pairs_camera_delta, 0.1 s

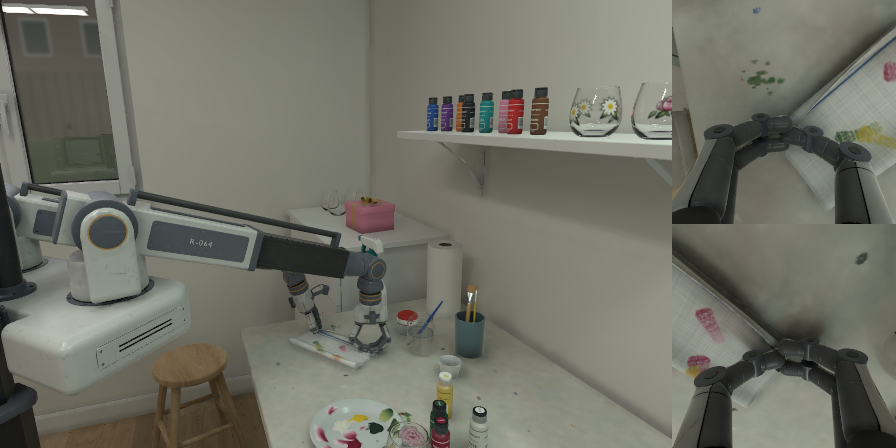R 95 351 1238, 2 97 23, 100 -4 9, 0, tips 0 -8 129, 12 3 130, -12 3 130. L -59 322 1367, 33 88 35, 11 33 -94, 0, tips 0 6 129, 12 0 130, -12 -1 130. Camera 639, -3 -97 -23

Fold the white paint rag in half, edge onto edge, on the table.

R: position x=+1 y=+0 z=+0 grip=+1 thumb thumb_x=+0 thumb_y=+2 thumb_z=-2 index index_x=+0 index_y=+1 index_z=-1 middle middle_x=+0 middle_y=+1 middle_z=-1 | L: position x=+0 y=+0 z=+1 thumb thumb_x=+0 thumb_y=-2 thumb_z=-3 index index_x=+0 index_y=-2 index_z=-1 middle middle_x=+0 middle_y=+0 middle_z=-2
